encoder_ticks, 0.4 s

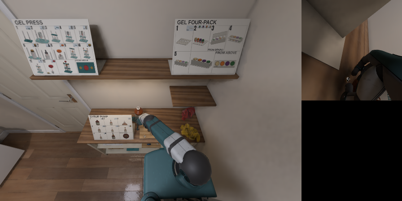R joints -32 108 45 -17 -37, 603 329 810, 35 -20 -91, 49 87 0, 12, tips 17 28 106, 17 66 107, 6 43 74. Torso joints 966. Base. Camera 16 171 1912, 63 -1 -78, -2 -100 0
1684,3279,2565,1859,1629,12,17,28,106,17,66,107,6,43,74,966,0,0,2048

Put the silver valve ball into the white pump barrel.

1684,3310,2518,1873,1629,12,17,28,107,17,65,107,6,43,74,966,0,0,2048
